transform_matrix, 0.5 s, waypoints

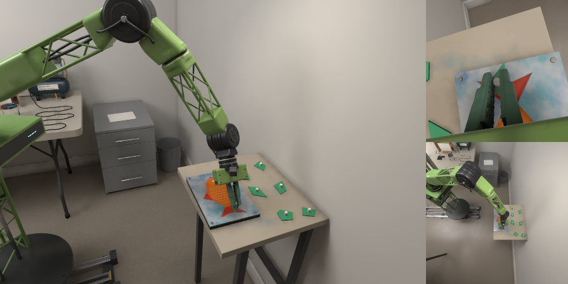R 1016 -93 54, 26 -50 -82, -90 -43 -2, 10. Base. Camera 932 -793 695, -1 87 -49, 100 5 6
matrix: 0.341 -0.904 0.259 1.016 -0.751 -0.427 -0.504 -0.093 0.566 -0.023 -0.824 0.054; gripper: 0.010
base: 0.000 0.000 0.000

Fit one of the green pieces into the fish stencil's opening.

matrix: 0.062 -0.997 0.054 0.991 -0.789 -0.082 -0.609 -0.091 0.611 -0.004 -0.791 0.048; gripper: 0.000
